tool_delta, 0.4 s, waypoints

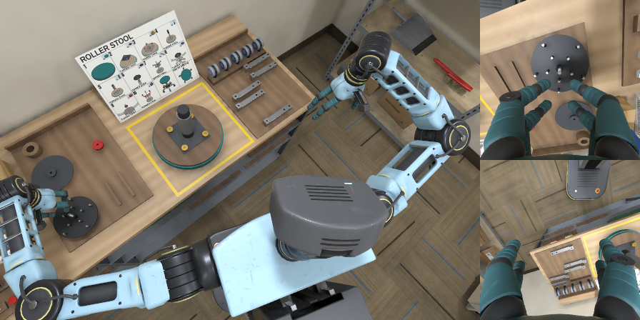R 341 673 438, 0 100 0, -95 0 -32, 112, tips 19 -66 131, 19 66 131, -19 66 131, -19 -66 131. L -517 925 166, 1 100 2, -92 2 -39, 26, tips 18 21 131, 19 -21 131, -19 -21 131, -19 21 131. Base. Camera 1861, 8 93 35, 100 -9 0

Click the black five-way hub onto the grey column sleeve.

R501499500500500500500 L505500593498502504499t500500500i500500500m500500500r500500500 B500500500
